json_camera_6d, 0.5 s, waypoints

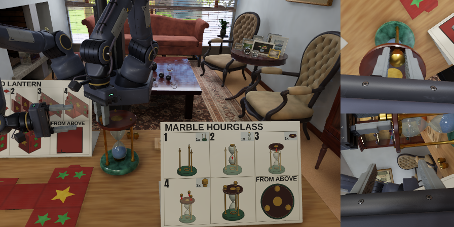R -345 14 856, 96 -10 26, -4 88 47, 70. L -224 20 813, -4 89 46, -77 -32 55, 24. Base. Camera 615, 3 -89 -46
{"right": {"position": [-0.345, 0.014, 0.856], "rotation": [0.276, 0.459, -0.844, -0.040, 0.883, 0.467], "gripper": 0.070}, "left": {"position": [-0.224, 0.020, 0.813], "rotation": [-0.632, 0.335, -0.699, -0.774, -0.317, 0.548], "gripper": 0.024}, "base": [0.000, 0.000, 0.000]}

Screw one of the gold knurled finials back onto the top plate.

{"right": {"position": [-0.345, 0.014, 0.856], "rotation": [0.276, 0.459, -0.844, -0.040, 0.883, 0.467], "gripper": 0.070}, "left": {"position": [-0.221, 0.020, 0.815], "rotation": [-0.980, 0.064, -0.189, -0.197, -0.457, 0.867], "gripper": 0.000}, "base": [0.000, 0.000, 0.000]}
